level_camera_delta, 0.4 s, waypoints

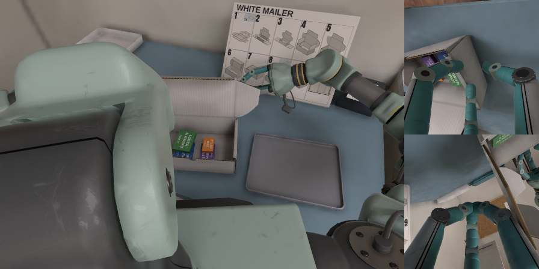R 98 494 611, -87 42 26, -49 -78 -38, 0, tips 0 -4 147, 5 4 147, -6 4 147. L -197 567 473, 38 92 2, -92 38 -5, 38, tips 0 27 147, 22 -10 146, -25 -16 148. Base. Camera 1511, -4 76 65, 100 6 0

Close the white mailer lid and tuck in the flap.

R460498444500510500528t500521486i474483478m525485479 L500505499500500501501t500500500i503500502m502502499 B500500500
